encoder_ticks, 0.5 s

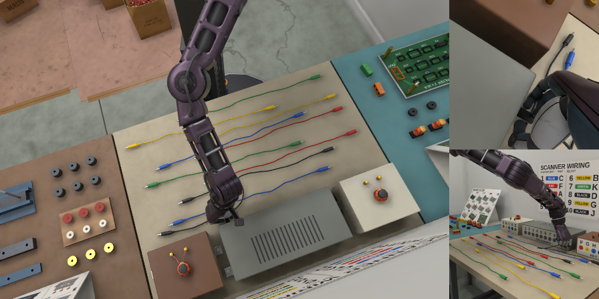R joints -50 46 42 58 58 -58 113, 20 -655 28, 45 -1 -89, -85 -31 -43, 9, tips 15 24 91, 15 55 92, 5 37 61, -9 34 53, -18 33 49. Torso joints 789. Base. Camera 64 -792 965, -7 35 -93, 100 6 -5
1482,2572,2523,2713,2709,1384,3335,9,15,24,91,15,55,92,5,37,61,-9,34,53,-18,33,49,789,0,0,2048

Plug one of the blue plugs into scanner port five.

1411,2554,2582,2791,2714,1358,3343,9,15,24,91,14,55,92,5,36,62,-9,34,55,-18,33,49,789,0,0,2048
